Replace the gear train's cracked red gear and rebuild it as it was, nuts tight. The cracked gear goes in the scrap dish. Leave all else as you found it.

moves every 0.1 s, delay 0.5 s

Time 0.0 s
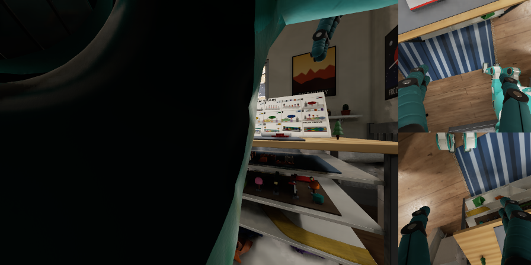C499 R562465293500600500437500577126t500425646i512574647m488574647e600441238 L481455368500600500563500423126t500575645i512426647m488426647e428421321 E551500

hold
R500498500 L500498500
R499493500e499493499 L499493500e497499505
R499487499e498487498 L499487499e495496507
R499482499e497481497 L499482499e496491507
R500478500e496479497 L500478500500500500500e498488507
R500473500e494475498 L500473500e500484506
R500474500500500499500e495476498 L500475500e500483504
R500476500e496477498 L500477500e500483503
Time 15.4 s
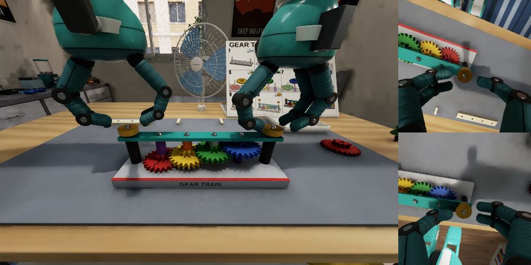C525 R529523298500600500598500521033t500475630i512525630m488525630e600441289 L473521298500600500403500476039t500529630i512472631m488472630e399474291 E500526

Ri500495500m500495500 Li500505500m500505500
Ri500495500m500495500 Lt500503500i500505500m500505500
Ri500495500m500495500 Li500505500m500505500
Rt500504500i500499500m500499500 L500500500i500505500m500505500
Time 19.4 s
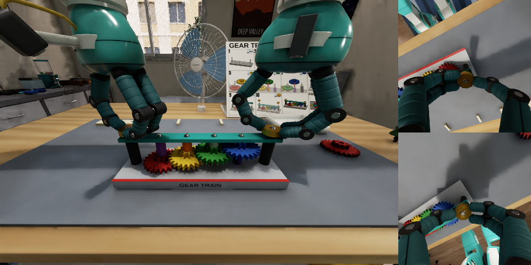C525 R530523297500600500593500464020t500477629i512515631m488514630e603450289 L473524297500600500405500533020t500522629i512485631m488484631e400477291 E500526

R499500500500560500500t500497500e497497501 L501500499500560500500t500505500
R499500500500560500500 L500499500500560500500t500501500
R500500500500559500500t500501500m500503500 L499499500500559500500e500496500
R500499500500559500500 L500499499500559500500
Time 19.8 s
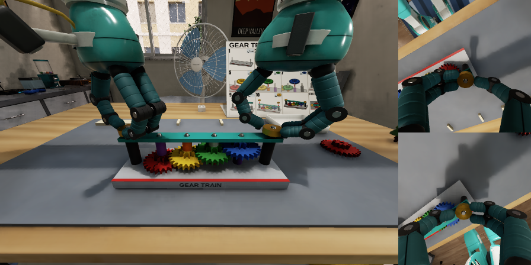C525 R529523297500600500571500430025t500474629i512517631m488517631e602449289 L474523297500600500426500568026t500525629i512482631m488481631e400476291 E500526

R499500500500560500500 L500501499500560500500
R499501500500560500500e497497501 L499502499500560500500
R499500501500559500500 L498500500500559499500
R499500501500559501500 L499499500500559500500e498496499
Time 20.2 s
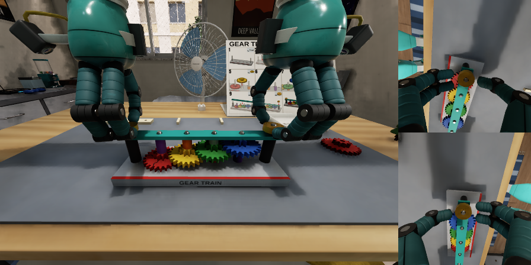C525 R529522297500600500491500400038t500471629i512527631m488526631e602447290 L474522297500600500506500600038t500529629i512474631m488474631e400475291 E500526

R499500501500560501500 L500499500500559500500
R500501500500560500500 L500500500500560500500
R500501500499559500500e498496500 L499502500500560500500
R500500501500559500500 L499500501500559500500
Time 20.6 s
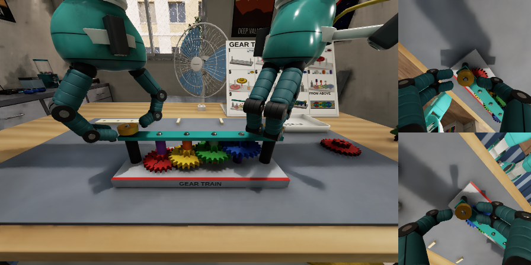C525 R529522297500600500417500444038t500472629i512527631m488526631e601446290 L473522297500600500581500559037t500528629i512474631m488474631e399474291 E500526

R501500501500560500500 L500500501500559500500
R501500500500560500500e501497499 L500500501500560500500
R501500500500559500500 L500500501500559500500
R501500500500559500500e500496499 L500500501500559500500
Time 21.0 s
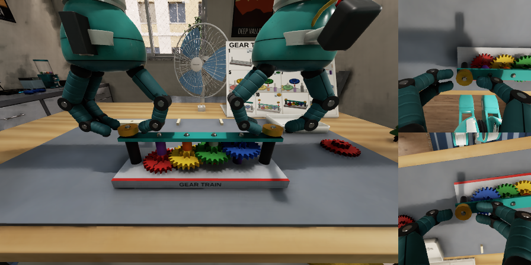C525 R528523297500600500404500529038t500472629i512527631m488526631e600445290 L473523297500600500597500474037t500528629i512474631m488474631e399474291 E500526

R501501500500559500500 L501501501499559500500
R501500500500559500500 L501500501500560500500e501496501
R501499500500560500500 L501499500500560500500
R501500500500560500500e499494499 L500500500500559500500
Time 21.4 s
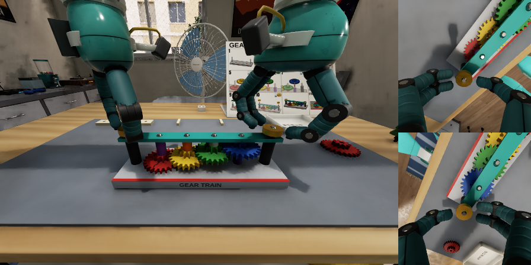C525 R529523298500600500462500593038t500472629i512527631m488526631e600444289 L473523297500600500541500409037t500528629i512474631m488474631e399474290 E500526

R500501500500559500500t500506501i500495500m500495500 L500501500500559500500t500494500i500505500m500506500
R500501499500559500500 L500501499500560500500
R500501499500546500500t500506500i500495500m500495500 L501501499500546500500i500505500
R500501500500523500500i500495500m500495500 L501502499500522500500t500497500i500505500m500506500
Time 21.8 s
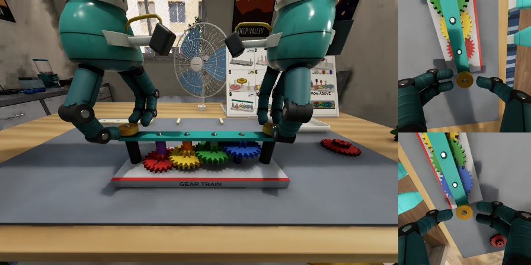C525 R529523298500600500548500588038t500472629i512527631m488526631e600443289 L473523298500600500455500410037t500528629i512474631m488474631e399472291 E500526

R500501500t500497500i500495500m500495500 L500501500500506500500t500503500i500505500m500506500
Ri500495500m500495500 L500501501i500505500m500506500
Rt500497500i500495500m500495500 Li500505500m500503500
Ri500495500m500495500 Li500505500m500500499
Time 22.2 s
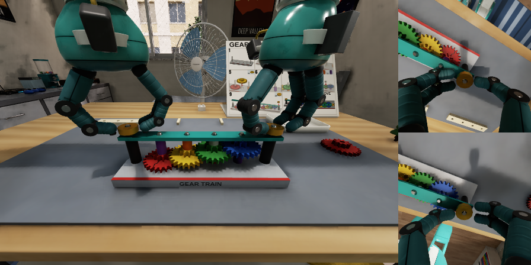C525 R529523298500600500597500526028t500477630i512523631m488522631e600441289 L473523297500600500404500471028t500523629i512478631m488479631e400473291 E500526

Ri500495500m500495500 Li500505500
Rt500503499i500499499m500499499 Li500503500
Rt500506498i500498498m500498498 Lt500495499i500502499m500503499
Rt500508497i500496497m500496497 Lt500491497i500504497m500506498
